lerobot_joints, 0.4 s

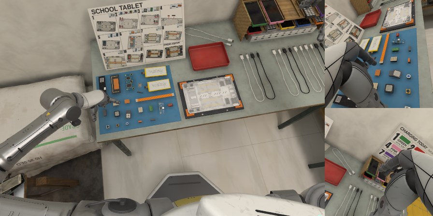R joints 82 81 -42 96 -95 92 -146, 592 -322 466, 0 0 -100, 100 0 0, 104, tips 9 -10 133, 25 112 135, 7 113 135, -11 113 131. L joints 26 92 -39 126 104 -41 -17, 484 359 116, -11 -10 -99, -62 78 -1, 74, tips 9 10 133, 16 -112 134, 7 -47 80, -11 -43 71. Torso joints 732. Base. Camera 159 132 956, 36 -1 -93, -6 -100 -1
{"right_j1.pos": 82.3, "right_j2.pos": 80.9, "right_j3.pos": -41.6, "right_j4.pos": 95.9, "right_j5.pos": -95.4, "right_j6.pos": 91.6, "right_j7.pos": -145.6, "right_grip.pos": 100, "right_thumb_x.pos": 8.8, "right_thumb_y.pos": -9.9, "right_thumb_z.pos": 133.1, "right_index_x.pos": 24.9, "right_index_y.pos": 112.2, "right_index_z.pos": 134.9, "right_middle_x.pos": 6.5, "right_middle_y.pos": 112.7, "right_middle_z.pos": 135.3, "right_ring_x.pos": -11.4, "right_ring_y.pos": 113.1, "right_ring_z.pos": 131.3, "left_j1.pos": 25.6, "left_j2.pos": 92.4, "left_j3.pos": -38.7, "left_j4.pos": 125.6, "left_j5.pos": 103.5, "left_j6.pos": -41.0, "left_j7.pos": -16.9, "left_grip.pos": 71, "left_thumb_x.pos": 8.7, "left_thumb_y.pos": 10.2, "left_thumb_z.pos": 133.0, "left_index_x.pos": 16.2, "left_index_y.pos": -112.3, "left_index_z.pos": 134.2, "left_middle_x.pos": 6.5, "left_middle_y.pos": -46.9, "left_middle_z.pos": 80.5, "left_ring_x.pos": -11.1, "left_ring_y.pos": -43.0, "left_ring_z.pos": 71.3, "t1.pos": 732.3, "forward.pos": 0.0, "left.pos": 0.0, "turn_left.pos": 0.0}

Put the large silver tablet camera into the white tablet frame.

{"right_j1.pos": 82.3, "right_j2.pos": 80.9, "right_j3.pos": -41.6, "right_j4.pos": 95.8, "right_j5.pos": -95.5, "right_j6.pos": 91.7, "right_j7.pos": -145.7, "right_grip.pos": 100, "right_thumb_x.pos": 8.8, "right_thumb_y.pos": -9.9, "right_thumb_z.pos": 133.1, "right_index_x.pos": 24.9, "right_index_y.pos": 112.2, "right_index_z.pos": 134.9, "right_middle_x.pos": 6.5, "right_middle_y.pos": 112.7, "right_middle_z.pos": 135.4, "right_ring_x.pos": -11.4, "right_ring_y.pos": 113.0, "right_ring_z.pos": 131.4, "left_j1.pos": 17.7, "left_j2.pos": 97.4, "left_j3.pos": -37.5, "left_j4.pos": 127.1, "left_j5.pos": 109.1, "left_j6.pos": -33.6, "left_j7.pos": -28.6, "left_grip.pos": 70, "left_thumb_x.pos": 8.8, "left_thumb_y.pos": 9.9, "left_thumb_z.pos": 133.1, "left_index_x.pos": 16.7, "left_index_y.pos": -112.5, "left_index_z.pos": 134.8, "left_middle_x.pos": 6.2, "left_middle_y.pos": -46.6, "left_middle_z.pos": 81.1, "left_ring_x.pos": -11.1, "left_ring_y.pos": -43.0, "left_ring_z.pos": 71.2, "t1.pos": 732.3, "forward.pos": 0.0, "left.pos": -0.1, "turn_left.pos": 0.0}
